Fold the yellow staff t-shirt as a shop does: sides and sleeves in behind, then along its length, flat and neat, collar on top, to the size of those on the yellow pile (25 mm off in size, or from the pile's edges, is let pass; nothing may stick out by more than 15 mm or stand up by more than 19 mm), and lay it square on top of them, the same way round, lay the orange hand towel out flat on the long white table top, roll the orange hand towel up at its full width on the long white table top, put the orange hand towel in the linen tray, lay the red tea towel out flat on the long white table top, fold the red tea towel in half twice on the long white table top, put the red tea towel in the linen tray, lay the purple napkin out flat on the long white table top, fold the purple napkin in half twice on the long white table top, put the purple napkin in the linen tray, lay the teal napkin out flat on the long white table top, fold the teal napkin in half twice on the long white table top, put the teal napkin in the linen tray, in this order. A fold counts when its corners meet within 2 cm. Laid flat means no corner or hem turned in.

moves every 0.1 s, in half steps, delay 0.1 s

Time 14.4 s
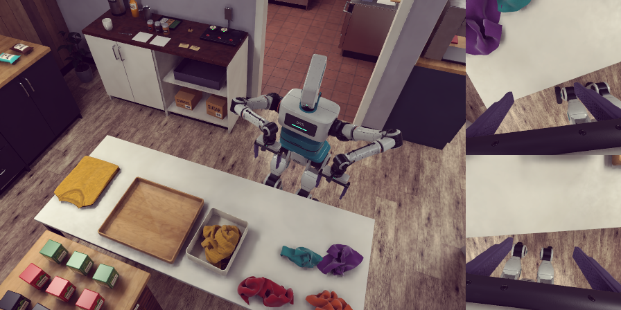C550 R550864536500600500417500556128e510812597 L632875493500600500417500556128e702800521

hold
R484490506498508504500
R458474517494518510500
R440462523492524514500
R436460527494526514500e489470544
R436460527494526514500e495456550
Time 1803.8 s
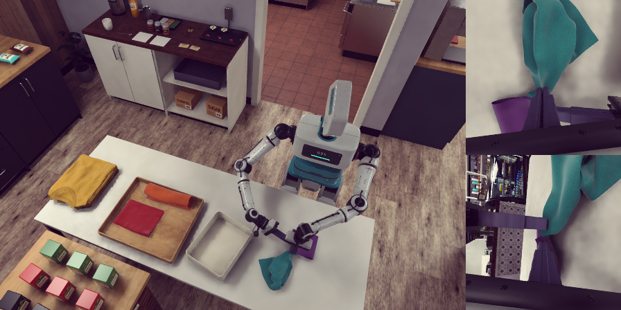C550 R584921438582537457467593517000e517881539 L579920426490599504408489537002e655849455

hold
hold
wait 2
R492500504
R486500506e492492506
R486500508
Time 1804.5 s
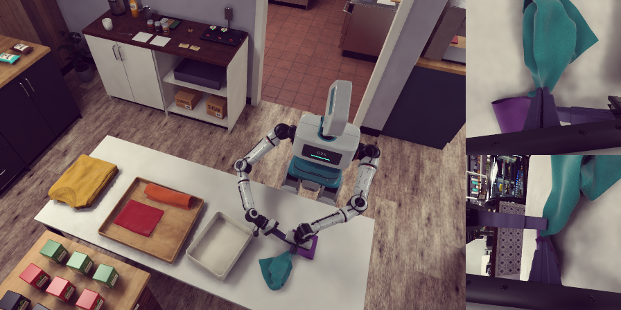C550 R582921438582538457467593517000e516880540 L579920426490599504408489537002e655849455

R486500508
R484502508
R482500508
R478492508502500504500
R472484510504500510500
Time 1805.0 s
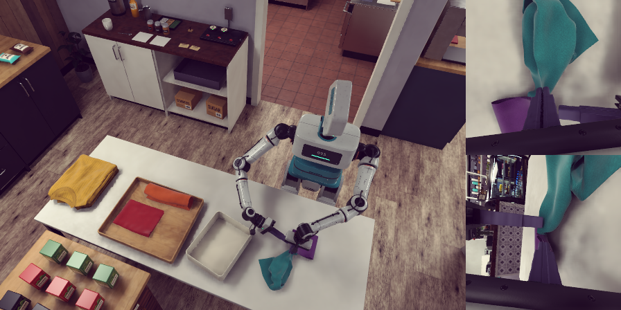C550 R578920441581539457466592518000e514878543 L579920426490599504408489537002e655849455

R468482511506500512500
R470486508506500512500
R482492504504500508500
hold
hold
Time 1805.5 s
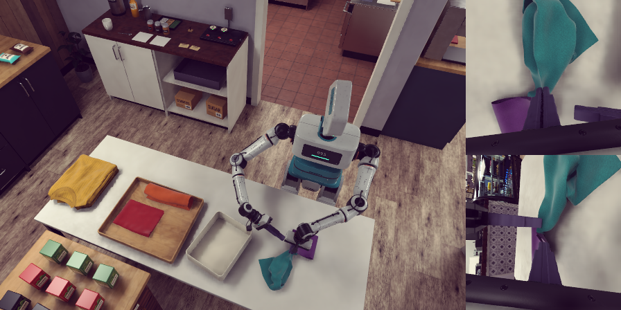C550 R572917443578547458458588522000e510873544 L579920426490599504408489537002e655849455

hold
R506504500498500496514
R512510498496500492521
R514512498496500492500
R514510498496500492532
R514512498496500492500
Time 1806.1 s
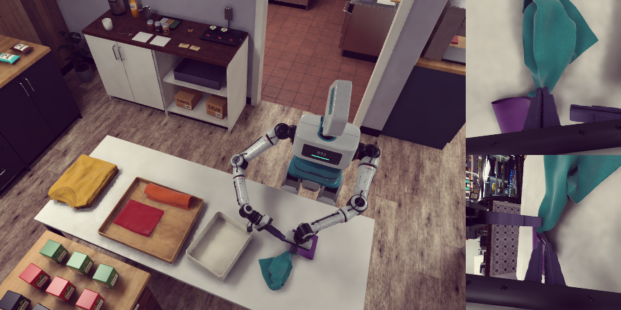C550 R574919442580542457463591519027e512877544 L579920426490599504408489537002e655849455

R514510498496500492500
R514506496
R514502494
R514500494
R514500494
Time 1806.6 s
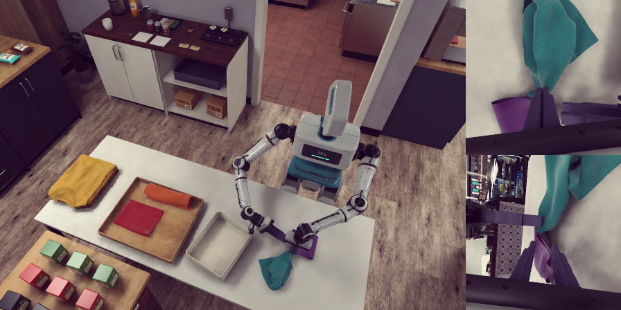C550 R578921441582538457467593517032e514880543 L579920426490599504408489537002e655849455

R514500494
R514502494
R514502494e502496492
R512500494
hold
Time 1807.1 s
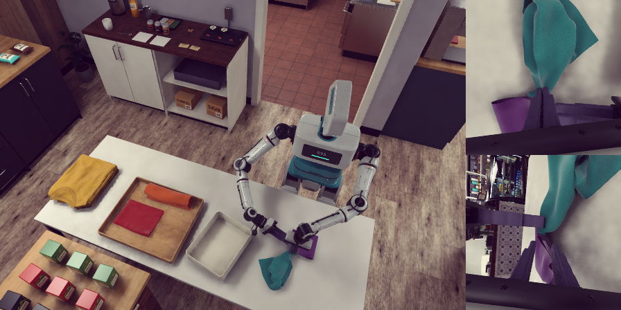C550 R582921439582538457467593517032e515879541 L579920426490599504408489537002e655849455

hold
R500500500
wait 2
R500498500500500500494
R500498498500500500488
R498498496
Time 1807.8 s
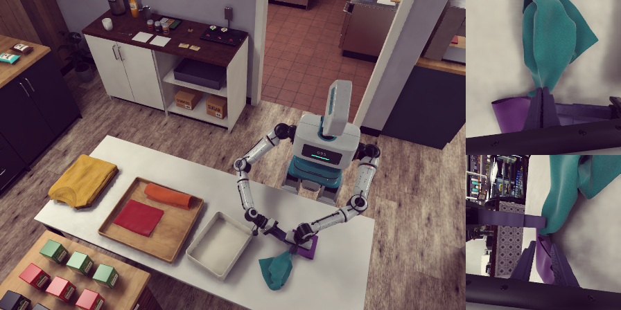C550 R582921439582538457467593517032e516879540 L579920426490599504408489537002e655849455

R498498496500500500482
hold
R500498498
R500498498500500500496
R500500498
